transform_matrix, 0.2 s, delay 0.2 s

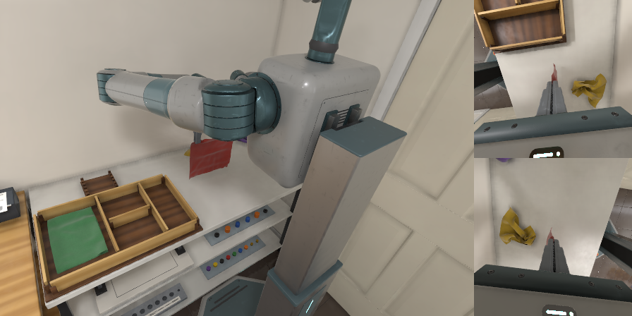R 552 -182 243, 0 0 -100, -100 2 0, 2. L 554 19 244, 0 0 -100, 100 -1 0, 2. Base. Camera -319 550 855, 62 -56 -56, -60 -79 12
right matrix: -0.018 -1.000 0.000 0.552 -1.000 0.018 -0.002 -0.182 0.002 0.000 -1.000 0.243; gripper: 0.002
left matrix: 0.011 1.000 -0.004 0.554 1.000 -0.011 -0.003 0.019 -0.003 -0.004 -1.000 0.244; gripper: 0.002
base: 0.000 0.000 0.000

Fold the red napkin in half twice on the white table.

right matrix: -0.018 -1.000 0.001 0.553 -1.000 0.018 -0.005 -0.183 0.005 -0.001 -1.000 0.244; gripper: 0.000
left matrix: 0.010 1.000 -0.003 0.555 1.000 -0.010 0.002 0.019 0.002 -0.003 -1.000 0.244; gripper: 0.000
